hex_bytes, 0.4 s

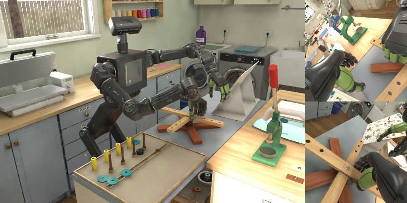R 208 578 1266, -1 100 1, 56 0 83, 25, tips 15 25 124, 20 66 125, 3 66 125, -12 65 121, -28 62 110. L 341 508 1347, 0 100 0, -57 0 82, 65, tips 15 -7 125, 21 -86 125, 4 -86 126, -12 -87 122, -27 -89 109. Base. Camera 663, -1 36 93, 100 2 0

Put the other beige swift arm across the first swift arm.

7FE7F8830800800800ED880080080080080080080080080080080080080080080080080080080080080052C800800800800800800800800800800800800800800800800800800
